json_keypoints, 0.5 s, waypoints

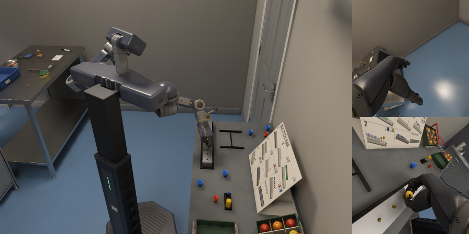R 353 -299 934, 0 0 -100, -54 -84 0, 18, tips 14 31 124, 24 65 125, 6 63 125, -10 42 56, -22 41 51. L 426 451 1184, 0 -1 -100, -82 -57 0, 96, tips 15 12 123, 21 -106 124, 4 -106 125, -13 -107 122, -28 -104 102. Base. Camera -813 -926 2023, 67 49 -56, 58 -81 -2
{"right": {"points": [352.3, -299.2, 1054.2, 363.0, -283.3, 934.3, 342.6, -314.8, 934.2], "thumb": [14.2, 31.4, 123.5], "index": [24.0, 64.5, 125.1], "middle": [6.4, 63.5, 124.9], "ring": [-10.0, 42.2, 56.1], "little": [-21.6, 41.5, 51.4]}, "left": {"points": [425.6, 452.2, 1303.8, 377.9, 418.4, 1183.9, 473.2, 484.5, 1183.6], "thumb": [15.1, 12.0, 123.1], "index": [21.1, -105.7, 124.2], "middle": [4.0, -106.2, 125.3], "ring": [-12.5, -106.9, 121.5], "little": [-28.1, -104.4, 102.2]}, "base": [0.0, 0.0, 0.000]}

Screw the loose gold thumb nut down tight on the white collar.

{"right": {"points": [353.8, -301.1, 1053.9, 365.4, -302.2, 934.0, 342.9, -299.6, 933.9], "thumb": [16.2, 42.7, 120.5], "index": [22.5, 57.8, 122.9], "middle": [5.9, 58.6, 123.0], "ring": [-10.4, 41.7, 56.5], "little": [-21.0, 40.6, 52.1]}, "left": {"points": [426.0, 451.6, 1303.8, 378.3, 418.0, 1183.9, 473.6, 484.1, 1183.6]}, "base": [0.0, 0.1, 0.000]}
